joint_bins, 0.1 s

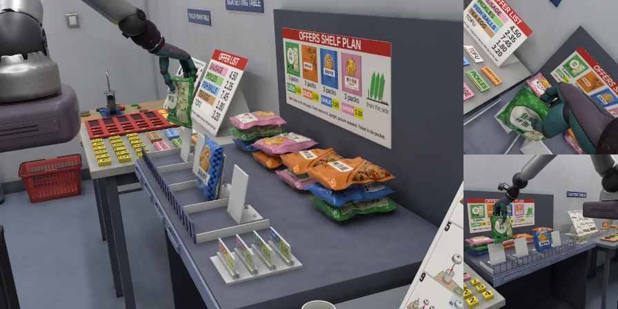R joints -83 53 -41 91 11 12 36, 462 458 242, 8 3 -100, 95 31 8, 29, tips 16 24 124, 20 68 125, 4 68 125, -12 68 122, -27 68 109. Torso joints 888. Base. Camera 125 -1167 527, 27 92 -30, 95 -31 -8

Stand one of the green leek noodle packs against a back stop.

122 143 120 119 132 138 145 39 128 128 128 128 128 128 128 128 128 128 128 128 128 128 128 128 128 128 128
